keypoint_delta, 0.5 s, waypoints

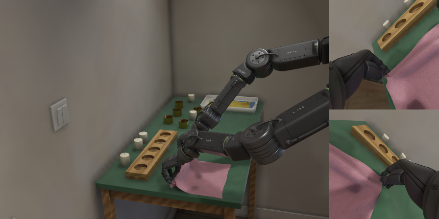R 51 714 1373, -4 100 3, -95 -5 32, 0, tips 15 45 103, 19 53 108, 2 40 104, -10 38 102, -23 73 92. L -6 713 1185, -5 100 1, 95 5 -32, 0, tips 9 -41 102, 18 -37 104, 5 -47 107, -11 -38 102, -23 -40 92. Base. Camera 749, -2 35 94, 100 5 0

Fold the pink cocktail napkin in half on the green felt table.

R565470481432493518435482517t503528482i496474489m502494497r500501500l500500500 L562471479441493521435479523t508476485i497514493m499513493r500500500l500500500 B500500500
